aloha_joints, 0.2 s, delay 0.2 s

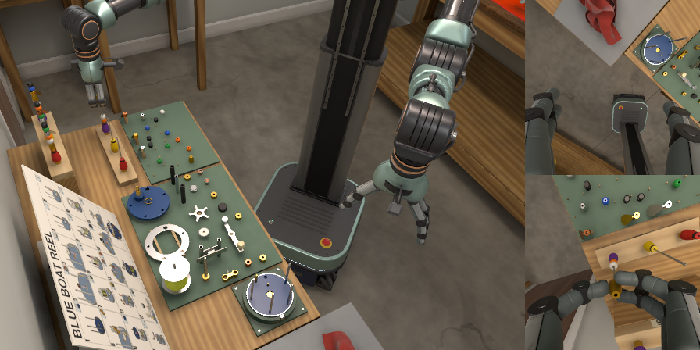R joints 16 43 65 41 -87 -53, 464 -568 134, 0 0 -100, 80 60 0, 5, tips 0 -12 129, 12 11 130, -12 10 130. L joints 55 0 57 0 -111 90, 657 237 311, 0 0 -100, 0 -100 0, 126, tips 0 75 145, 12 -74 147, -12 -74 147. Torso joints 880. Base. Camera 1242 185 1007, -63 -21 -75, -39 92 7
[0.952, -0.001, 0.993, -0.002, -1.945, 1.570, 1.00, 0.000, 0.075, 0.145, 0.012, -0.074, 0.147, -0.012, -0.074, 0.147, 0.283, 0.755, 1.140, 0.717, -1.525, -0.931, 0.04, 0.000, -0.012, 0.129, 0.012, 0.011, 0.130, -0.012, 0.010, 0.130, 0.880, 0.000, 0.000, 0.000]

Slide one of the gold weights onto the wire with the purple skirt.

[0.953, -0.001, 0.992, -0.002, -1.944, 1.570, 1.00, 0.000, 0.075, 0.145, 0.012, -0.074, 0.147, -0.012, -0.074, 0.147, 0.298, 0.717, 1.068, 0.681, -1.475, -0.964, 0.00, 0.000, -0.010, 0.128, 0.012, 0.010, 0.130, -0.012, 0.008, 0.129, 0.880, 0.000, 0.000, 0.000]
